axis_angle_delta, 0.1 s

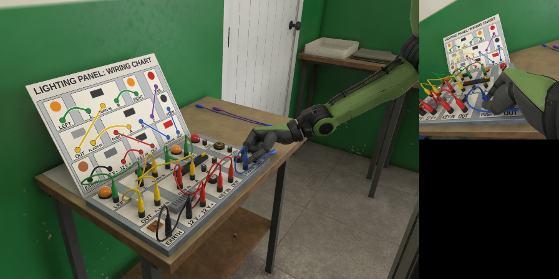R 364 -233 871, 59 53 -60, 69 -72 4, 0, tips 19 38 124, 16 58 126, 6 45 62, -10 43 55. Camera 473 528 1332, 0 -88 -47, -100 0 1

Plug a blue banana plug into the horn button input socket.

position: -0.2 0.1 -1.0; rotation: -0.16 0.95 -0.26 1.2; thumb: 0.0 2.6 -1.2; index: 0.6 -3.0 -1.4; middle: 0.0 0.0 0.0; ring: 0.0 -0.1 0.0
